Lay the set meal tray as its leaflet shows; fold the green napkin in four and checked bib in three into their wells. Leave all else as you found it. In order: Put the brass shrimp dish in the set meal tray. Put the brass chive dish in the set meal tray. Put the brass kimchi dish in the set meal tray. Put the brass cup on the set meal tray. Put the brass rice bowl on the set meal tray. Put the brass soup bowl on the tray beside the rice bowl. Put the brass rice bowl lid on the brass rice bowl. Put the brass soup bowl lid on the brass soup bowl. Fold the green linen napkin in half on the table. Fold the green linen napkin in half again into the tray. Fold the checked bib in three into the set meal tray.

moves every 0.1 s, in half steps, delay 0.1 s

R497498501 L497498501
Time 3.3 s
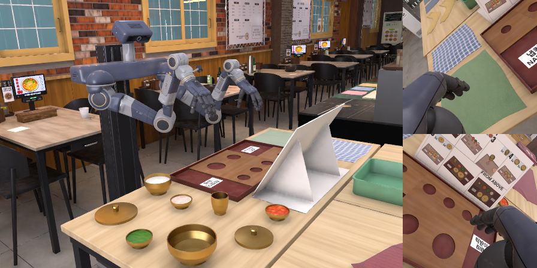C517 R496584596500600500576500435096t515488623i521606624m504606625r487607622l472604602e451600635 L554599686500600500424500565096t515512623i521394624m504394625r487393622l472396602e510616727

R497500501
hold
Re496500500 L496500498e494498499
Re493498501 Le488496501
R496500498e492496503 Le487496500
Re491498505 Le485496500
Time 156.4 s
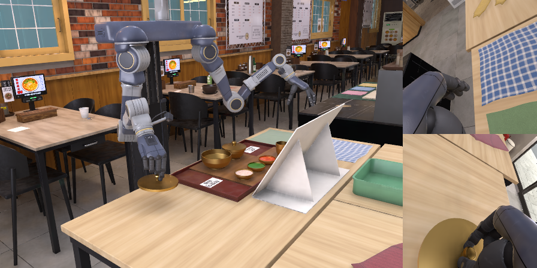C517 R461615510500600500552500415003t515534624i516558625m506545562r490543556l478542551e416599592 L618594672500600500406500535096t515512623i521394624m504394625r487393622l472396602e535590680

R541494550500484500500
R540492547501482498500
R543492546501482498500
R542494548500484500500
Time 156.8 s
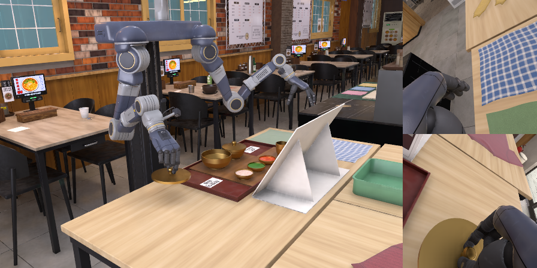C517 R471613520500600500563500422003t515533624i516558625m506545562r490543556l478542551e410597592 L618594672500600500406500535096t515512623i521394624m504394625r487393622l472396602e535590681

R542494548500484500500
R542494548501482498500
R542494548501482498500
R539492549500484500500
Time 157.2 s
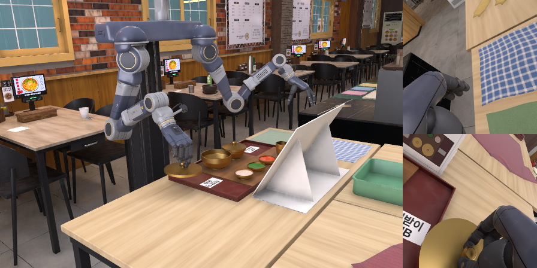C517 R481613531500600500572500431003t515533624i516558625m506545562r490543556l478542551e408597590 L618594672500600500406500535096t515512623i521394624m504394625r487393622l472396602e535590681

R538492551500484500500
R536492552500486500500
R534494555501488498500
R532494559501488498500
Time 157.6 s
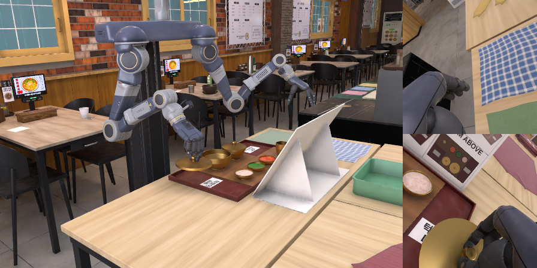C517 R489611542500600500579500439003t515533624i516558625m506545562r490543556l478542551e408597588 L618594672500600500406500535096t515512623i521394624m504394625r487393622l472396602e535590681

R530498560500490500500
R530500560500490500500
R531500558502490501500
R531498558502490501500
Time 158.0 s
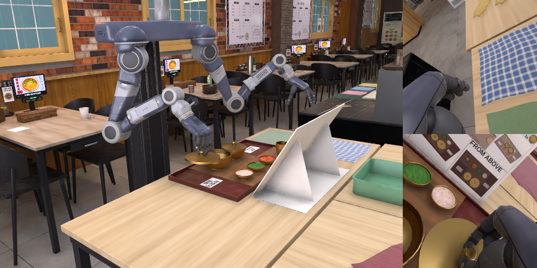C517 R497611555500600500584500446003t515533624i516558625m506545562r490543556l478542551e409598584 L618594672500600500406500535096t515512623i521394624m504394625r487393622l472396602e535590681

R530498560501492498500
R528498559501492498500
R526498558500490500500
R527498556500490500500
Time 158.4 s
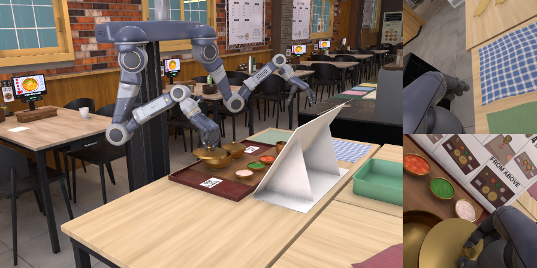C517 R504611568500600500587500451003t515533624i516558625m506545562r490543556l478542551e414599582 L618594672500600500406500535096t515512623i521394624m504394625r487393622l472396602e535590681

R524504548500492500500
R519512540500494500500
R512516527
R504516515
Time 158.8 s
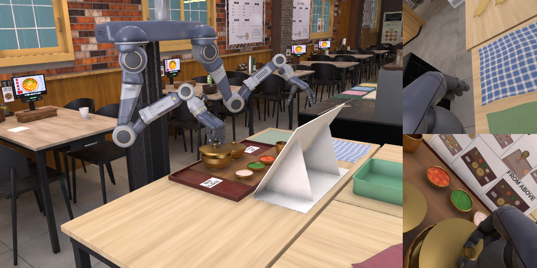C517 R509613578500600500590500456003t515533624i516558625m506545562r490543556l478542551e418600581 L618594673500600500406500535096t515512623i521394624m504394625r487393622l472396602e535590680

R497510505
hold
hold
hold
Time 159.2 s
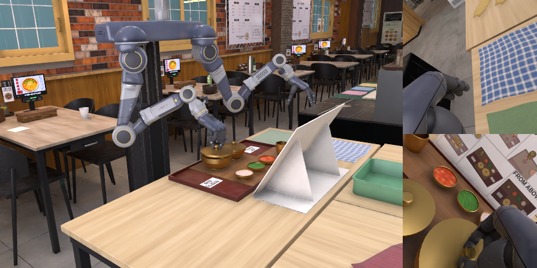C517 R509615579500600500590500456003t515533624i516558625m506545562r490543556l478542551e417600581 L618594672500600500406500535096t515512623i521394624m504394625r487393622l472396602e535590680

R497498501501500498500
R496502500504500495500
R493506501505500494500
R492508498
R494508499502500496500
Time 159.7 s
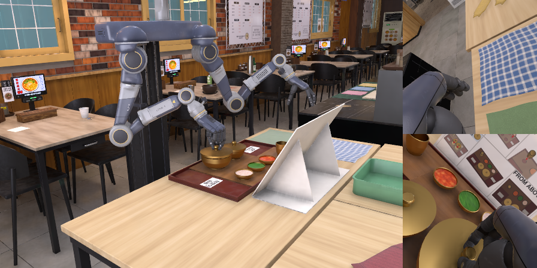C517 R509617579503600503590499456003t515533624i516558625m506545562r490543556l478542551e413599580 L618594672500600500406500535096t515512623i521394624m504394625r487393622l472396602e535590680

R496508500
R497508501
R497506501
R497504501
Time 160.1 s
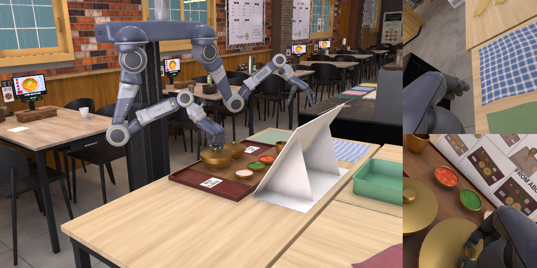C517 R509619579504600503590498456003t515534624i516558625m506545562r490543556l478542551e411598580 L618594673500600500406500535096t515512623i521394624m504394625r487393622l472396602e535590681

R497506501
R498506499
R496498498
hold
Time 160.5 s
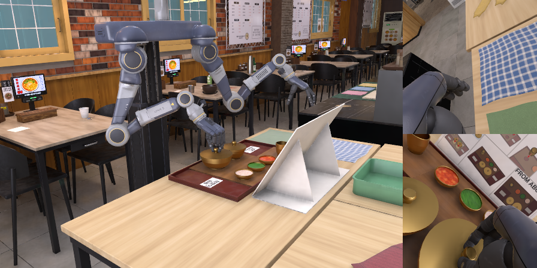C517 R508619579503600503590498456003t515534624i516558625m506545562r490543556l478542551e411598580 L618594673500600500406500535096t515512623i521394624m504394625r487393622l472396602e535590680

hold
hold
R497498501
hold
R497500501t501510497i502490497
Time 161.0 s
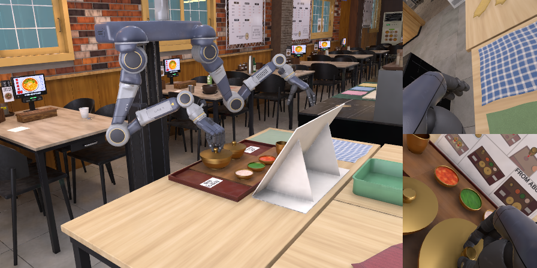C517 R508619579504600503590498456003t515534624i516558625m506545562r490543556l478542551e411598580 L618594673500600500406500535096t515512623i521394624m504394625r487393622l472396602e535590681

R498500499500500500500t501500500i500499500
Rt500498500i500501500
Rt500497500i500502500
Rt500497500i500503500
Rt499492500i499509500m500500502r500499502l500499501
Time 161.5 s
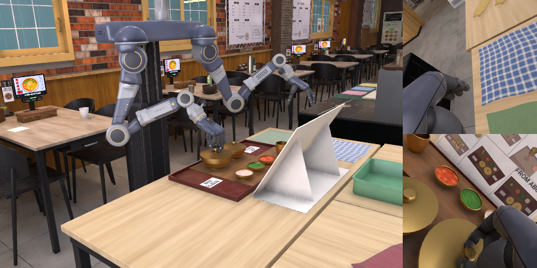C517 R509619579503600503590498456007t516531624i516561625m506545562r490543556l478542551e411598580 L618594673500600500406500535096t515512623i521394624m504394625r487393622l472396602e535590681

Rt499481500i499519500m500497504r500498504l501498505
Rt499479500i499516500m500500505r500499503l500499504
Rt500481499m500498508r500499506l501498504
Rt500487499m500500506l500499504
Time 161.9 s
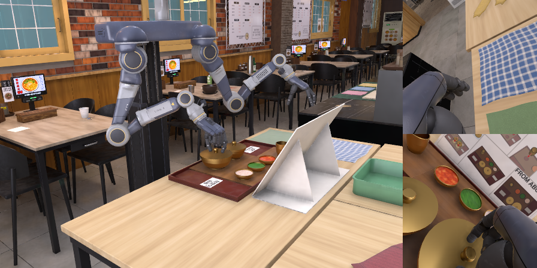C517 R509619579503600503590498456032t515514624i515578625m506544567r490541560l478540555e411598580 L618594673500600500406500535096t515512623i521394624m504394625r487393622l472396602e535590680

Rt500498500m500500506r500499505l501499504
Rt500505501l500500503
Rt500508501
Rr500500501l500500501
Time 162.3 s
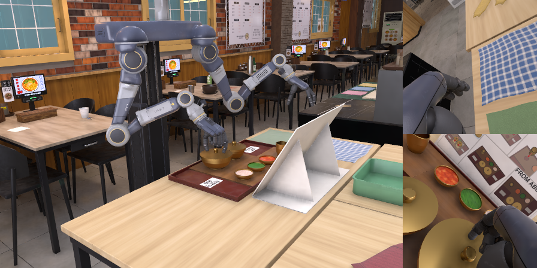C517 R509619579503600503590498456037t515509624i515579625m506544574r490540565l479539559e411598580 L618594673500600500406500535096t515512623i521394624m504394625r487393622l472396602e535590681

Rt500505500
Rt500505500
hold
hold
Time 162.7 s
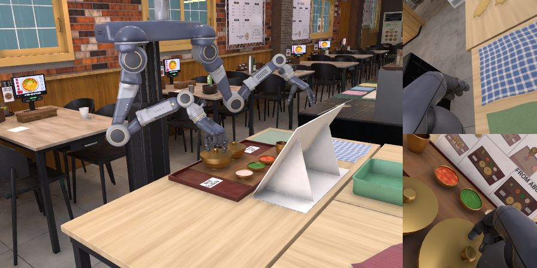C517 R509619579503600503590498456032t515514624i515579625m506544574r490540566l478539559e411598580 L618594673500600500406500535096t515512623i521394624m504394625r487393622l472396602e535590680

hold
R497490501t501502500
R498478499
R501466498t500499500
